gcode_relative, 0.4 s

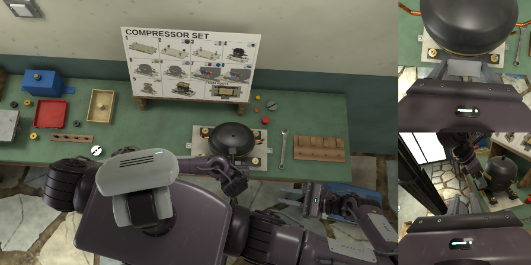R 248 -324 190, 0 92 -40, 100 0 0, 24. L 327 -138 99, 49 10 -86, 20 -98 0, 83. Base. Camera 12 -103 1339, 31 8 -95, 26 -97 0

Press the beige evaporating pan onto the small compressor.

T2 G91 G1 X-5.6 Y7.6 Z29.3
